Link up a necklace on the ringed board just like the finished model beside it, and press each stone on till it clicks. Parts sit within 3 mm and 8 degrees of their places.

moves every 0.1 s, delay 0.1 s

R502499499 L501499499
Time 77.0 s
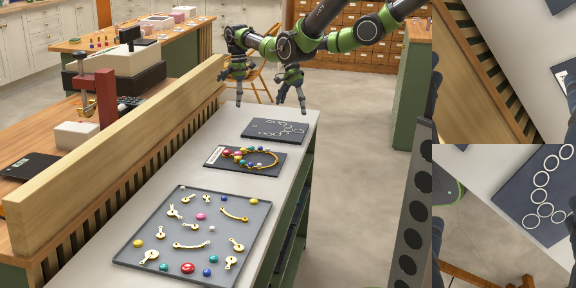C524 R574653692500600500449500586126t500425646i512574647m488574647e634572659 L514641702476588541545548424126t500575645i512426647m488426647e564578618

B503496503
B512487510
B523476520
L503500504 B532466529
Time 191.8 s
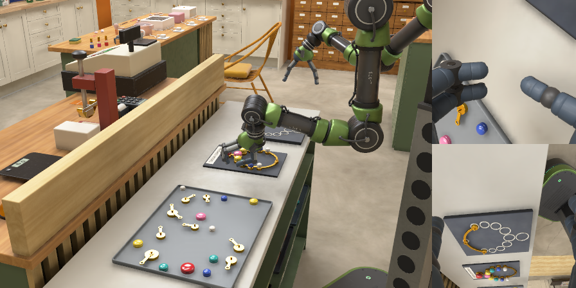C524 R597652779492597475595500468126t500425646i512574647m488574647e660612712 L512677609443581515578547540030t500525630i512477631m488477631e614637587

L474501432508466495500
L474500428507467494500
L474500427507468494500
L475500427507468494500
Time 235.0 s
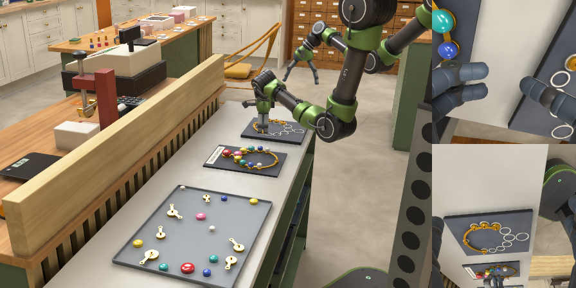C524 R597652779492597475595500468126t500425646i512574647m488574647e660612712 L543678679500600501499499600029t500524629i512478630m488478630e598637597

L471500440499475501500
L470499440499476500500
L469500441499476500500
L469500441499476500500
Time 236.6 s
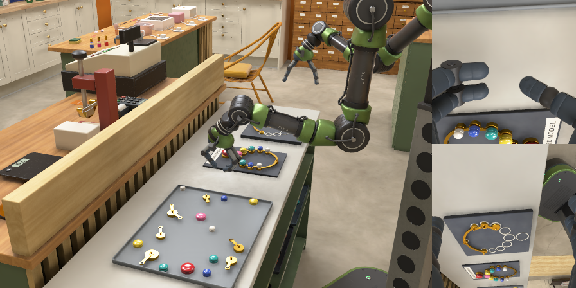C524 R597652778492597475595500468126t500425646i512574647m488574647e660612712 L502678599500600501408500540029t500524629i512478630m488478630e603638587

L471502445499477500500
L476510453499481500500
L483518465499486501500
L491523480499492501500
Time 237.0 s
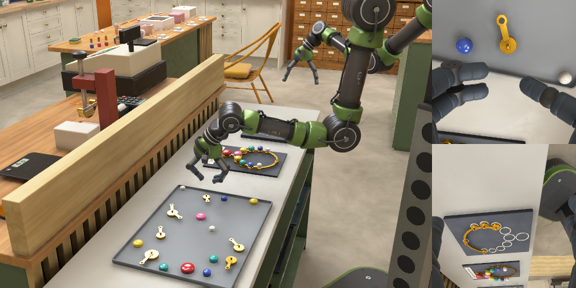C524 R597652778492597475595500468126t500425646i512574647m488574647e660612712 L493681583501600501401500516029t500524629i512478630m488478630e596637586

L498522491
L501516497
L502509499
L502504500
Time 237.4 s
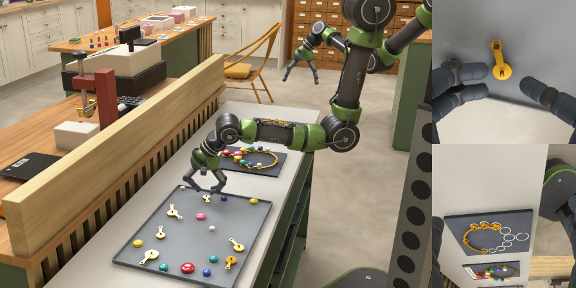C524 R597652778492597475595500468126t500425646i512574647m488574647e660612712 L492688580500600500401500513029t500524629i512478630m488478630e596637586

hold
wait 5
L502499500
hold
hold
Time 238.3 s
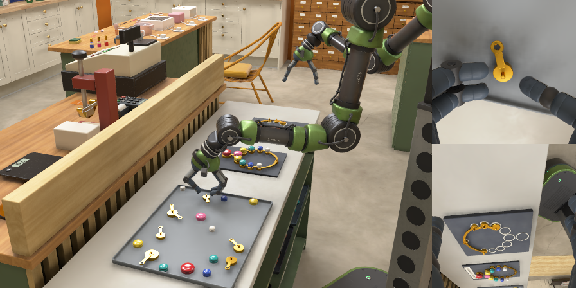C524 R597652778492597475595500468126t500425646i512574647m488574647e660612712 L493688581500600500401500513029t500524629i512478630m488478630e596637586

hold
L501500500
L500502501500499500500
L499504501500497500500
L499505501
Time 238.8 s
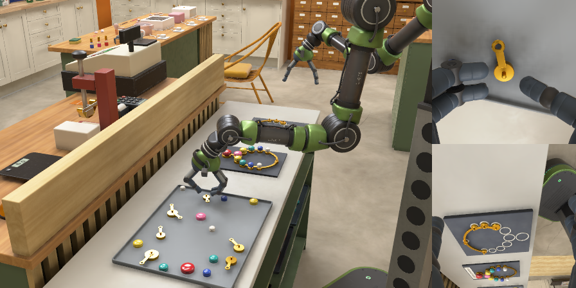C524 R597652778492597475595500468126t500425646i512574647m488574647e660612712 L493689581500600500401500512029t500524629i512478630m488478630e596637586

L500506501500498500500
L501507500
L501507500
L501507499
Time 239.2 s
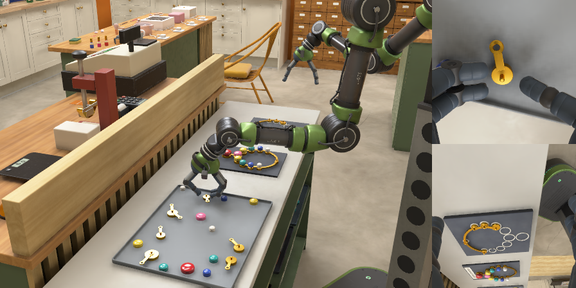C524 R597652778492597475595500468126t500425646i512574647m488574647e660612712 L492691581500600500401500510029t500524629i512478630m488478630e596637586

L501506499
L500505499
L500503500
L500502500
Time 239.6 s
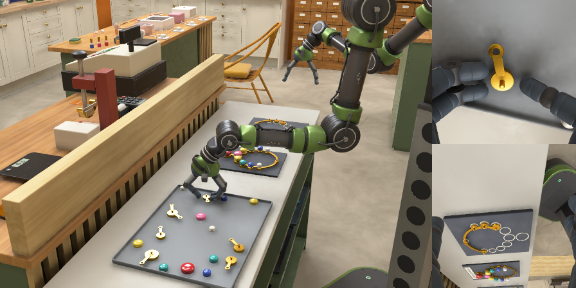C524 R597652778492597475595500468126t500425646i512574647m488574647e660612712 L492694581500600500401500510029t500524629i512478630m488478630e596637586

L501502500
hold
L501502500
L501499499
hold
Lt500500501
hold
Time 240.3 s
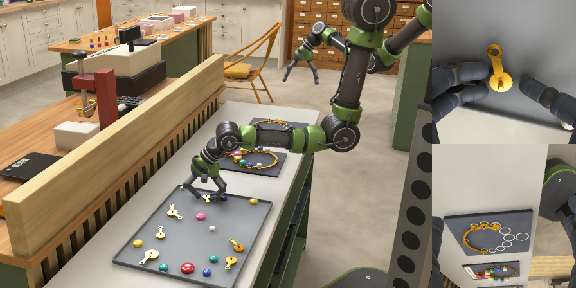C524 R597652778492597475595500468126t500425646i512574647m488574647e660612712 L492694581500600500401500510028t500523630i512478630m488478630e596637586

hold
L501500500
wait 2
Lt500495500i500505500m500505500
hold
Lt500495500i500505500m500505500
Lt500495500i500505500m500505500
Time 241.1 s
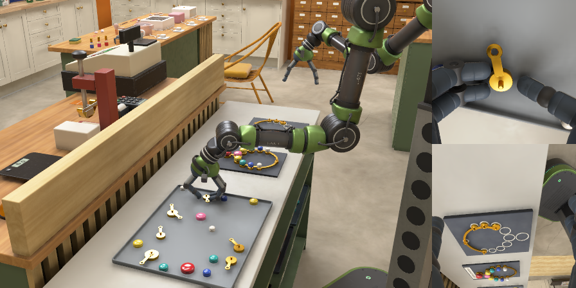C524 R597652778492597475595500468126t500425646i512574647m488574647e660612712 L492694581500600500401500510020t500519630i512481630m488482630e596637586

L501500499t500495500i500505500m500505500
Lt500495500i500505500m500505500
Lt500499499i500501499m500501499
Lt500497497i500502498m500502498
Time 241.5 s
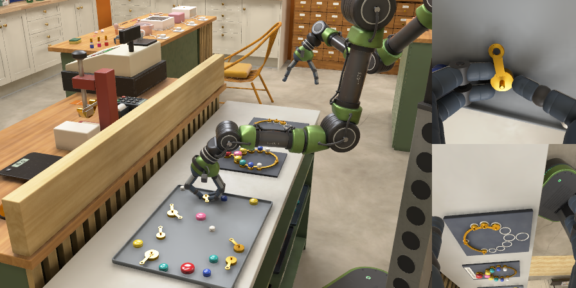C524 R597652778492597475595500468126t500425646i512574647m488574647e660612712 L492693581500600500401500510015t500516630i512484631m488485631e596637586

hold
Lt500496498i500503499m500503499
hold
L501500499
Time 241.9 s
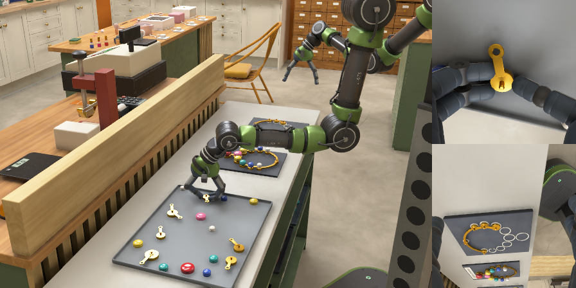C524 R597652778492597475595500468126t500425646i512574647m488574647e660612712 L492694581500600500401500510015t500516629i512484631m488485631e596637586

hold
hold
hold
hold
L501499500
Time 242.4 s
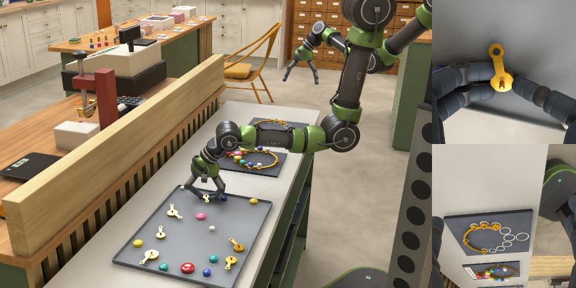C524 R597652778492597475595500468126t500425646i512574647m488574647e660612712 L492694581500600500401500510015t500516629i512484631m488485631e596637586

L501497500
L501495500
L501493500
L501491500
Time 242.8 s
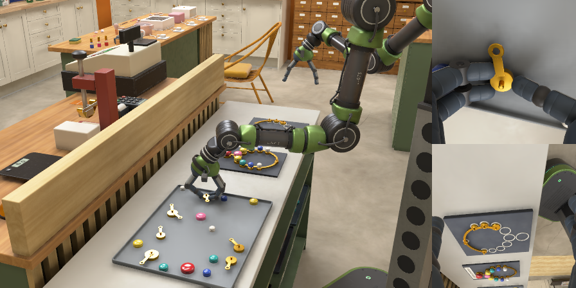C524 R597652778492597475595500468126t500425646i512574647m488574647e660612712 L492693581500600500401500510014t500516629i512484631m488485631e596637586

L501490499
L501489499
L501490499
L501492500
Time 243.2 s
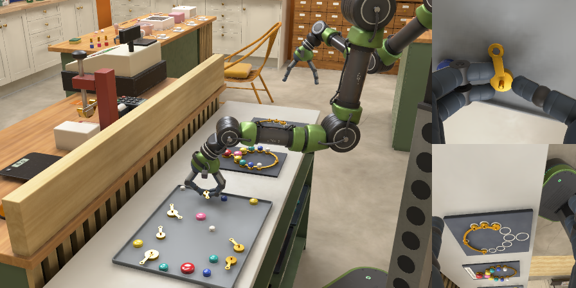C524 R597652778492597475595500468126t500425646i512574647m488574647e660612712 L492689581500600500401500510014t500516629i512484631m488485631e596637586

L500494500
hold
hold
hold
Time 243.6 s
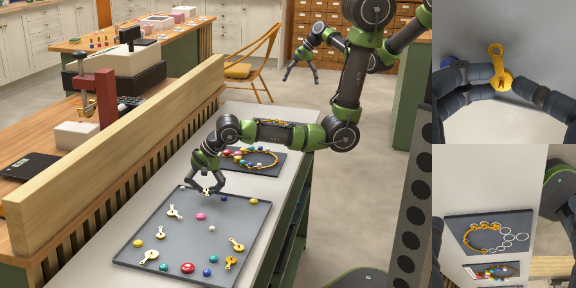C524 R597652778492597475595500468126t500425646i512574647m488574647e660612712 L492688581500600500401500510014t500516629i512484631m488485631e596637586

L501498500
L502497501t500497500i500504498m500504498
L503495503500501500500
L505493506500503500500
L507489511501506500500
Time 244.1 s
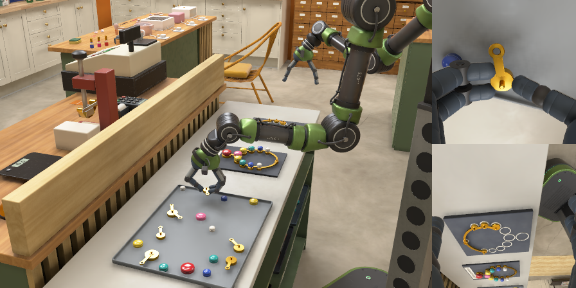C524 R597652778492597475595500468126t500425646i512574647m488574647e660612712 L493687582500600500401500511015t500516630i512484631m488485631e596637586

L509486516501508500500
L511485522500511500500
L513486526500513500500
L516490530500515499500
